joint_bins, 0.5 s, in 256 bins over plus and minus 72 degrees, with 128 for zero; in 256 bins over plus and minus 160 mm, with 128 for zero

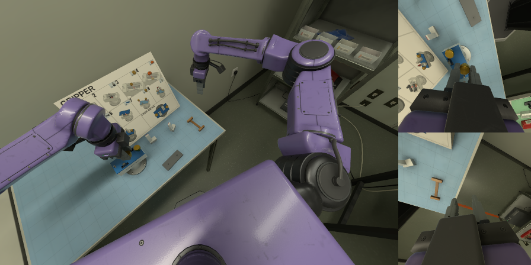R joints 108 44 65 81 -46 -97 12, 583 -270 146, 0 0 -100, 77 -64 0, 34. L joints 83 48 102 126 48 122 108, 387 123 168, 0 0 -100, -96 29 0, 23. Torso joints 731. Camera 110 -29 628, 45 -22 -87, -44 -90 0

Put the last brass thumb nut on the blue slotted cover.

128 128 128 128 128 128 128 93 120 143 142 130 123 139 201 1 128
